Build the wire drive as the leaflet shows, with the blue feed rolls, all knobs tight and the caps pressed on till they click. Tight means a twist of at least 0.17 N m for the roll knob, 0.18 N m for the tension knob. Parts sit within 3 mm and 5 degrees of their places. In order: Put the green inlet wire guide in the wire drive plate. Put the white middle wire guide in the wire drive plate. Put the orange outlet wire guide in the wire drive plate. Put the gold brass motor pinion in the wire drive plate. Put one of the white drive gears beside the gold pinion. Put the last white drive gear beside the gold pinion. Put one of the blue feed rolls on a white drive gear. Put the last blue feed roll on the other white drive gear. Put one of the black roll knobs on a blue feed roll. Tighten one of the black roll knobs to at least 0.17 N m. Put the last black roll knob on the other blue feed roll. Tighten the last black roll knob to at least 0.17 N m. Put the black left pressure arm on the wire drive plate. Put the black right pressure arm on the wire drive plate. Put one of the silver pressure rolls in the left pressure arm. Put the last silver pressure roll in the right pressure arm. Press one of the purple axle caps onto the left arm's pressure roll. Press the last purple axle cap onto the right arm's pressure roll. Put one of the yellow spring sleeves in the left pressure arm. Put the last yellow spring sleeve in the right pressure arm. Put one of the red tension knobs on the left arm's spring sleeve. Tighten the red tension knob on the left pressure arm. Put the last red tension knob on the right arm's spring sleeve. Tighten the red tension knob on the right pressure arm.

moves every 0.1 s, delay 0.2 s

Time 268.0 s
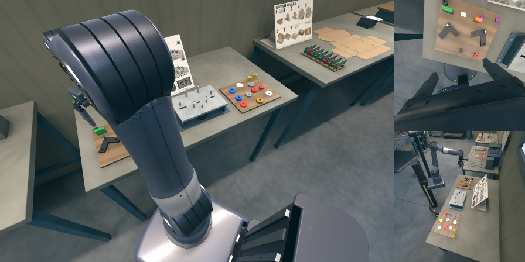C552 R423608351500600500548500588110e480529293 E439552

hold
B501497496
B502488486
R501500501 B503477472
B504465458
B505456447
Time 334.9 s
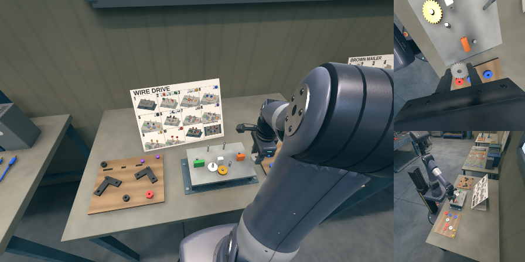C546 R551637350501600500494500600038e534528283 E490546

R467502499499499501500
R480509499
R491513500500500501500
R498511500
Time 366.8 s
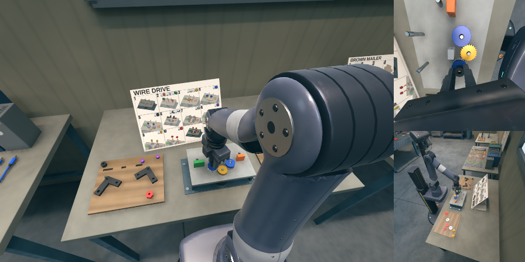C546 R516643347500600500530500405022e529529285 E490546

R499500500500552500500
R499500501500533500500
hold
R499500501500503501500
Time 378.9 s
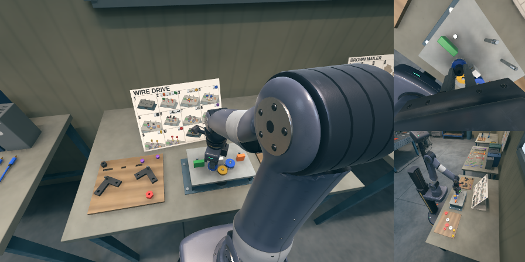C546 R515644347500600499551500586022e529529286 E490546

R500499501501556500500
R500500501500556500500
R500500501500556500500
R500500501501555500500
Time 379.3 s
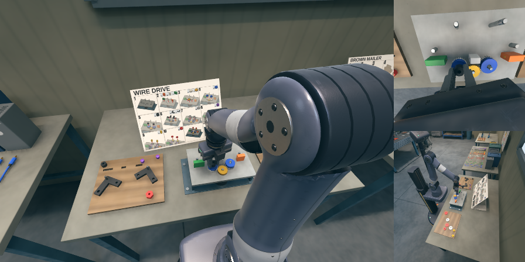C546 R515644347500600500598500519022e529529286 E490546

R500499501500556500500
R500499501500556500500
R500499501500556500500
R501499501500556500500
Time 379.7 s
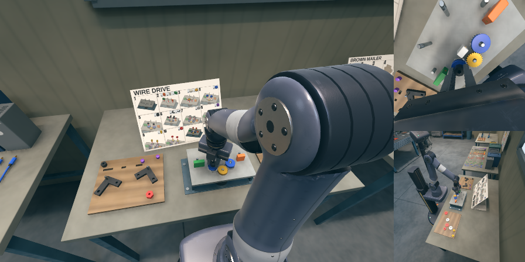C546 R516644347500600500580500440022e529529286 E490546

R501499501500555500500
R501499501500556499500
R501499501500556499500
R501499501500552500500
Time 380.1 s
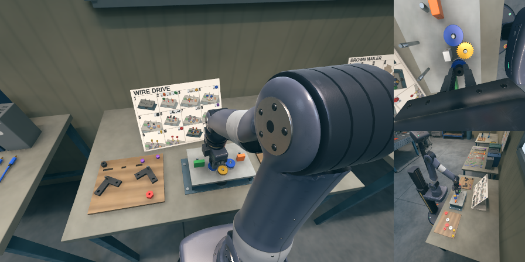C546 R516644347500600500509500400022e529529286 E490546

R501499501500533500500
hold
hold
hold
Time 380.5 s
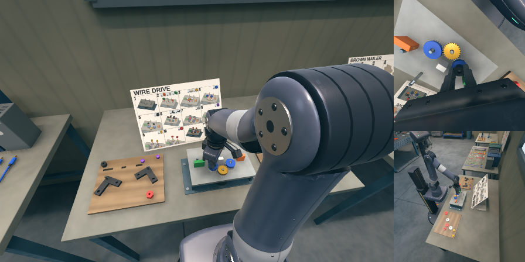C546 R516644347500600500451500413022e529529286 E490546

R501499501500500500514
R501499501500500500507
hold
R501500499
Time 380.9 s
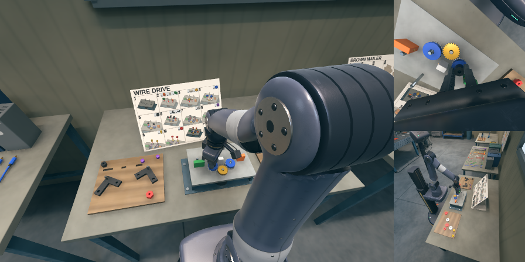C546 R516644347500600500450500413029e529529286 E490546

R501500499500487500500
R501500499500465500500
R500500499500449500500
R500500500500445500500
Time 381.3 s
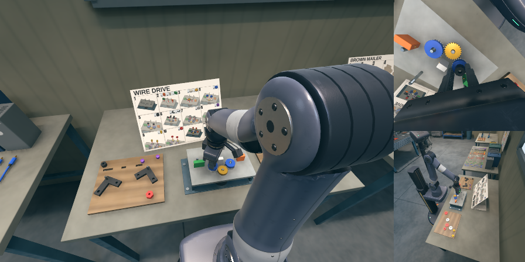C546 R516644347500600500473500404029e529529286 E490546

R500500500500444500500
R500500500500444500500
R500500500500445500500
R501499500500444500500
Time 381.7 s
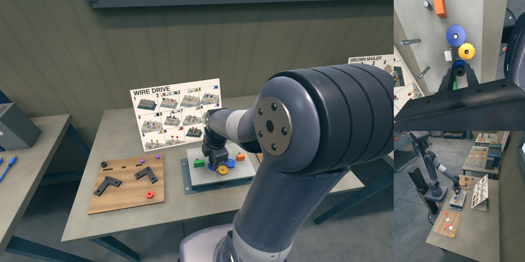C546 R516644347500600500553500415029e529529286 E490546

R501499500500445500500
R501499500500444500500
R500500500500444500500
R500500499500445500500
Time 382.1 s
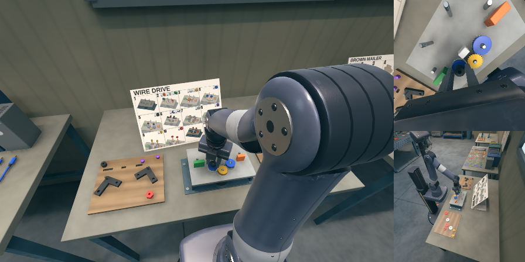C546 R516644347500600500599500483029e529529286 E490546

R500500499500445500500
R501500499500445500500
R501500500500444500500
R501500500500444500500
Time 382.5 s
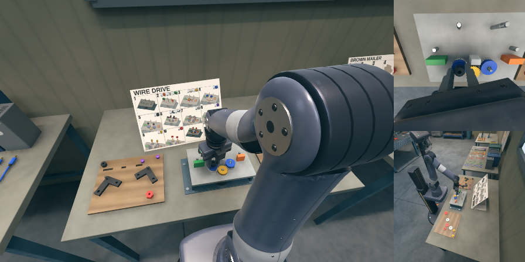C546 R515644347500600500579500561029e529529286 E490546

R500499500500444500500
R500499500500444500500
R501500500500444500500
R501500500500445500500
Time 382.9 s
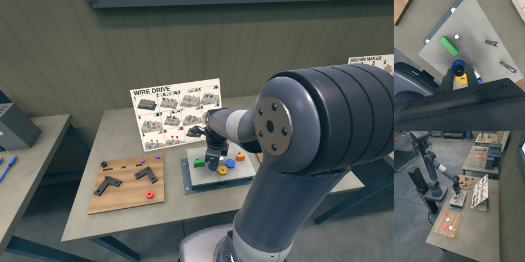C546 R515644347500600500507500600029e529529286 E490546

R501499499500444500500
R500499499500445500500
R500500500500445500500
R501500500500444500500
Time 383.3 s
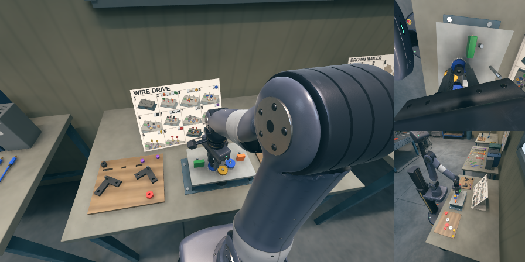C546 R516644347500600500431500572029e529529286 E490546

R501500499500456500500
R501500499500479500500
R500500500500495500500
hold
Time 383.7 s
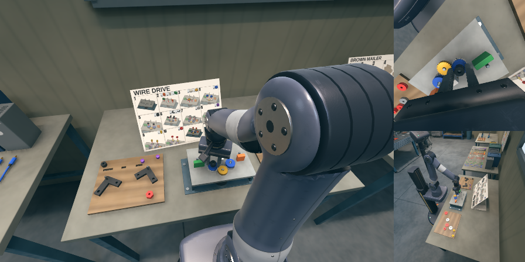C546 R516644347500600500402501520029e529529286 E490546

R500500500500500500471
hold
hold
hold
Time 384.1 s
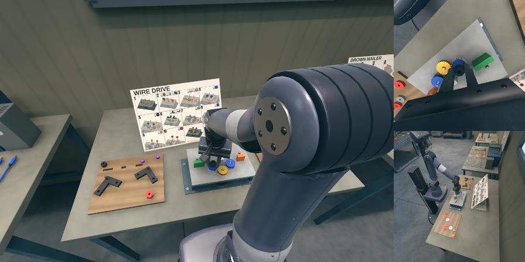C546 R516644347501600500402501520022e529529286 E490546

R500499500501513501500
R500499500501535500500
R500499500500550500500
R500499500500555500500
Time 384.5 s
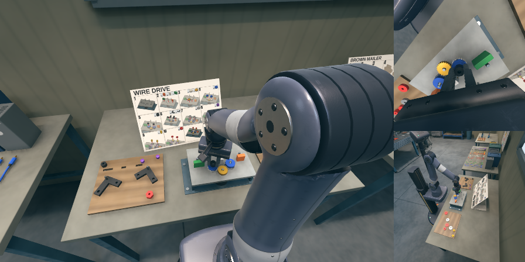C546 R516644347500600500409500542022e529529286 E490546

R500499500500556500500
R500499500500555500500
R500499500500556500500
R500499500500556500500
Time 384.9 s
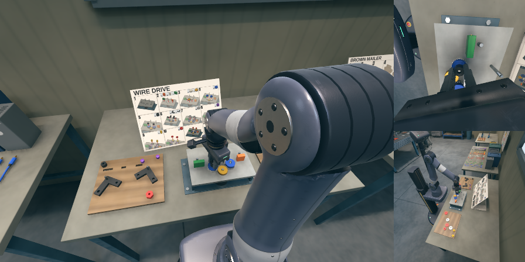C546 R516644347500600500470500595022e529529286 E490546

R500499500500556500500
R500500500500556500500
R500500500500555500500
R500499500500556500500
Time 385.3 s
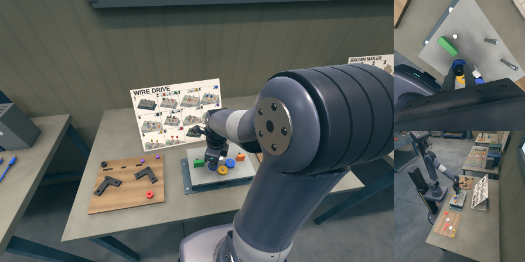C546 R516644347500600500551500586022e529529286 E490546

R500499501500556500500
R500499501500556500500
R500499501500556500500
R500499501500556500500
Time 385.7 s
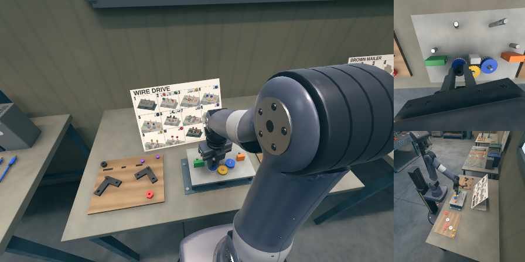C546 R516644347500600500598500520022e529529286 E490546

R500499501500556500500
R500499501500556500500
R500499501500556500500
R500499501500555499500
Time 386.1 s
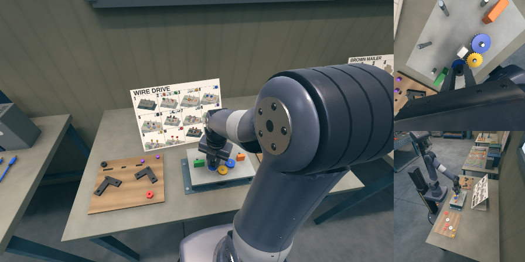C546 R516644347499600500580500440022e529529286 E490546

R500500501500556499500
R501500501500556500500
R501499501500556500500
R501499501500555500500
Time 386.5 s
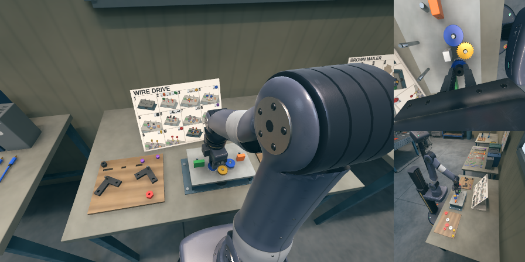C546 R516644347500600500509500400022e529529286 E490546

R500499501500544500500
R500499501500521500500
hold
R500499501500501500500
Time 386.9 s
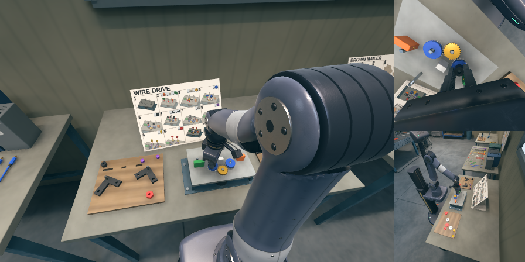C546 R516644347500600500451500413022e529529286 E490546

hold
hold
R500499501500499500515
R500499501500499500507
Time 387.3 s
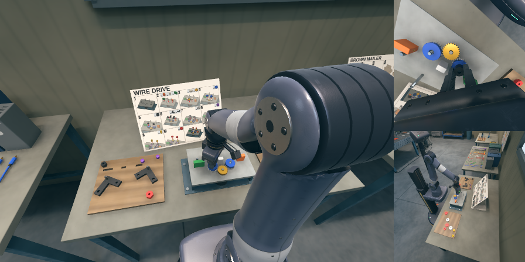C546 R516644347500600500450500413022e529529286 E490546

hold
R501500499
R501500499500487500500
R501500499500465500500
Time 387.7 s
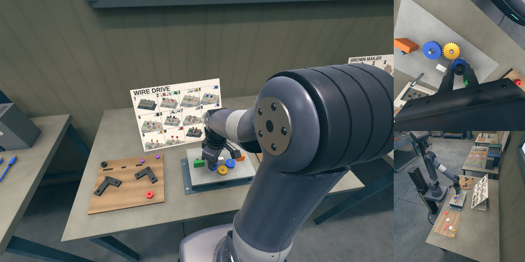C546 R516644347500600500451500413029e529529286 E490546

R501500500500450500500
R501500500500445500500
R500500500500444500500
R500499499500444500500
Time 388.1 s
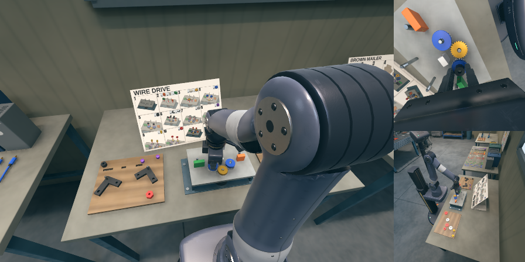C546 R516644347500600500514500401029e529529286 E490546

R500499499500444500500
R501500500500445500500
R501500500500445500500
R500500500500444500500
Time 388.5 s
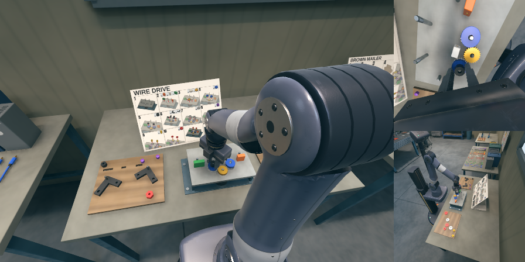C546 R516644347500600500583500444029e529529286 E490546

R500500500500444500500
R500499500500445500500
R501499500500444500500
R501500500500444500500
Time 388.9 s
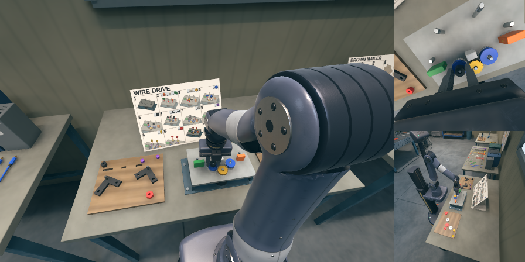C546 R515644347500600500597500524029e529529286 E490546

R501500500500444500500
R501500499500444500500
R501500499500444500500
R501500500500445500500
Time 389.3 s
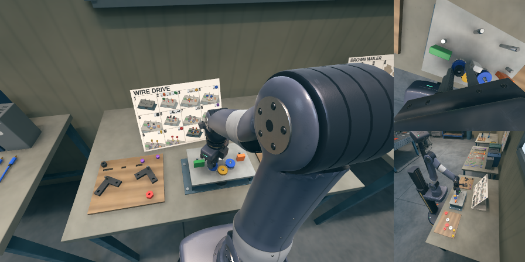C546 R515644347500600500546500589029e529529286 E490546

R501500500500445500500
R501499500500445500500
R500499500500444500500
R500500500501445500500
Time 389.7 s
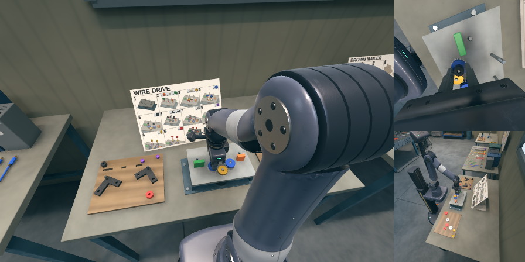C546 R516644347500600499466501594029e529529286 E490546

R500500499500444500500
R501500499500444500500
R500500500500456500500
R500499500500479500500
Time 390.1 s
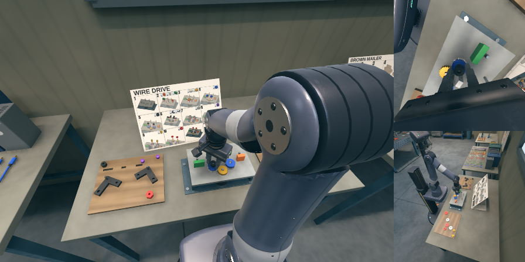C546 R516644347500600500407500538029e529529286 E490546

hold
R501500500
R501500500500500500471
hold
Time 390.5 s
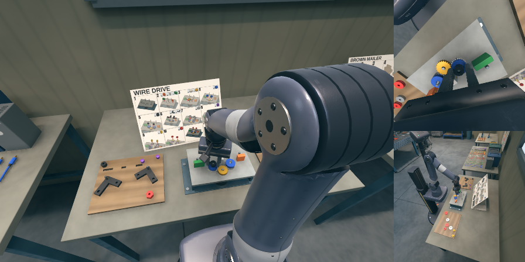C546 R516644347501600500402501520029e529529286 E490546

hold
hold
R500500500500512501500
R500500500500533500500
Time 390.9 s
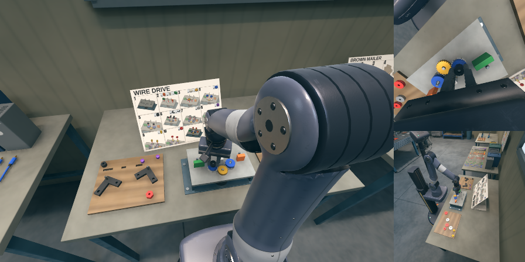C546 R516644347501600500402501520022e529529286 E490546

R500500500500547500500
R500500500500551500500
R500500500501551500500
R499500500500552500500
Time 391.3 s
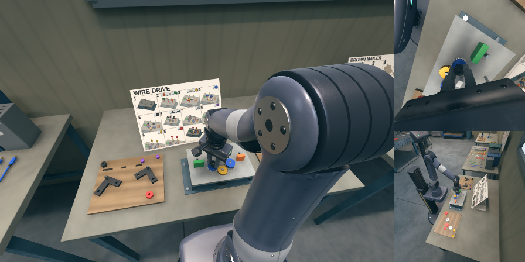C546 R516644347500600500430501572022e529529286 E490546

R499500500500552500500
R499500500500552500500
R499500501500552500500
R499500501500552500500
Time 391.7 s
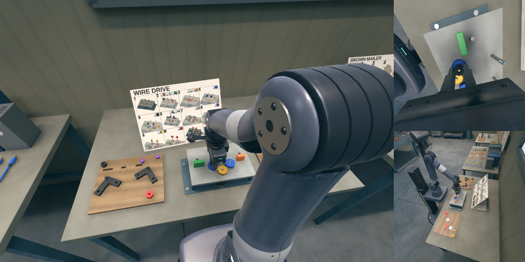C546 R516644347500600500501500600022e529529286 E490546

R499500501500552500500
R499500501500552500500
R499500501500552500500
R500500501500552500500
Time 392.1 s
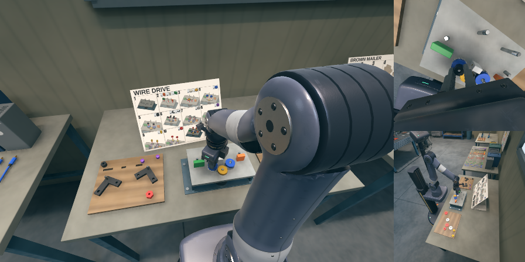C546 R516644347500600499571500570022e529529286 E490546

R500500501501552500500
R500500501501552500500
R500500501500552500500
R500500501500552500500
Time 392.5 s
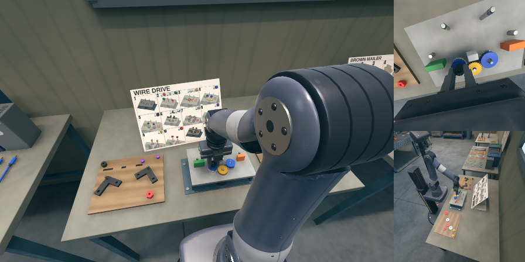C546 R516644347500600500600500500022e529529286 E490546

R501500502500551500500
R501500502500552500500
R501500502501552500500
R501500501500551499500
